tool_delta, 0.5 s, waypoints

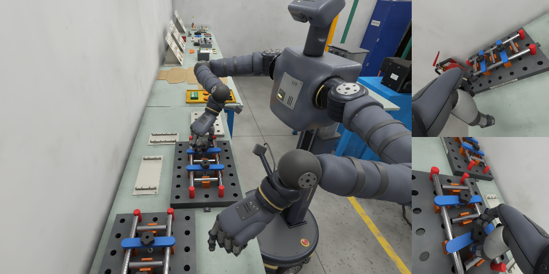R -1 552 729, 0 100 1, -69 1 -72, 44, tips 14 17 124, 24 77 125, 6 77 126, -10 40 66, -21 39 59. L 65 472 283, 0 100 0, 95 0 31, 54, tips 15 0 124, 15 -94 126, 6 -43 74, -10 -40 66, -22 -39 59. Base. Camera 1504, 1 57 82, 100 -1 0

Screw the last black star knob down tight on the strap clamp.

R500500500499501459498t501502500i500498500m500498500r500500500l500500500 L500500501500500500499t500500500i500500500m500500499r500500500l500500499 B500500500
